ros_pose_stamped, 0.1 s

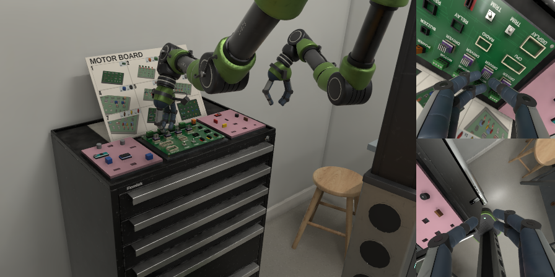R 486 -397 88, 0 0 -100, -53 -85 0, 26, tips 0 -22 145, 12 21 147, -12 21 147. L 637 41 60, 9 -10 -99, -34 93 -13, 7, tips 0 14 145, 12 -16 147, -12 -5 144. Base. Camera -286 844 593, 61 -67 -43, -73 -68 3
right_pose: {position: {x: 0.4864, y: -0.3970, z: 0.0881}, orientation: {x: 0.962, y: -0.273, z: -0.002, w: 0.002}}
right_gripper: {position: 0.0259}
right_thumb: {thumb_x: 0.0000, thumb_y: -0.0220, thumb_z: 0.1450}
right_index: {index_x: 0.0115, index_y: 0.0214, index_z: 0.1469}
right_middle: {middle_x: -0.0115, middle_y: 0.0207, middle_z: 0.1467}
left_pose: {position: {x: 0.6371, y: 0.0409, z: 0.0600}, orientation: {x: -0.173, y: 0.982, z: -0.058, w: 0.038}}
left_gripper: {position: 0.0071}
left_thumb: {thumb_x: 0.0000, thumb_y: 0.0136, thumb_z: 0.1452}
left_index: {index_x: 0.0115, index_y: -0.0164, index_z: 0.1466}
left_middle: {middle_x: -0.0115, middle_y: -0.0048, middle_z: 0.1439}
base: {forward: 0.0000, left: 0.0000, turn_left: 0.000}

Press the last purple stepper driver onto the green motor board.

right_pose: {position: {x: 0.4943, y: -0.3254, z: 0.0875}, orientation: {x: 0.969, y: -0.248, z: -0.003, w: 0.002}}
right_gripper: {position: 0.0257}
right_thumb: {thumb_x: 0.0000, thumb_y: -0.0221, thumb_z: 0.1449}
right_index: {index_x: 0.0115, index_y: 0.0220, index_z: 0.1473}
right_middle: {middle_x: -0.0115, middle_y: 0.0204, middle_z: 0.1469}
left_pose: {position: {x: 0.6380, y: 0.0613, z: 0.0784}, orientation: {x: -0.272, y: 0.952, z: -0.087, w: 0.106}}
left_gripper: {position: 0.0193}
left_thumb: {thumb_x: 0.0000, thumb_y: 0.0193, thumb_z: 0.1452}
left_index: {index_x: 0.0115, index_y: -0.0206, index_z: 0.1465}
left_middle: {middle_x: -0.0115, middle_y: -0.0161, middle_z: 0.1453}
base: {forward: 0.0001, left: 0.0000, turn_left: 0.000}
